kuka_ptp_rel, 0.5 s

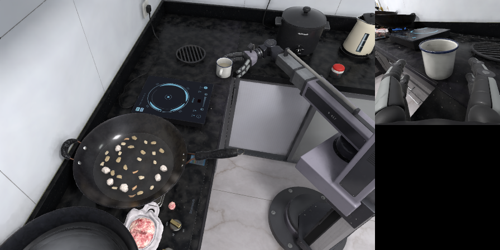R joints 9 76 125 78 -91 0, 756 128 30, 14 97 -21, 99 -14 0, 126, tips 18 -72 148, 18 71 148, -18 71 148, -18 -71 148. Torso joints 560. Camera -148 974 974, 55 -33 -77, -53 -85 -2

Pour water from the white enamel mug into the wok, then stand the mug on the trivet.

PTP_REL {A1 -1.98, A2 0.3, A3 -0.1, A4 -0.01, A5 1.94, A6 0.41}
GRIP(118.5)
SET_thumb({thumb_x 0.0, thumb_y -1.3, thumb_z -3.3})
SET_index({index_x 0.0, index_y 4.4, index_z -4.4})
SET_middle({middle_x 0.0, middle_y 4.4, middle_z -4.4})
SET_ring({ring_x 0.0, ring_y -4.4, ring_z -4.4})
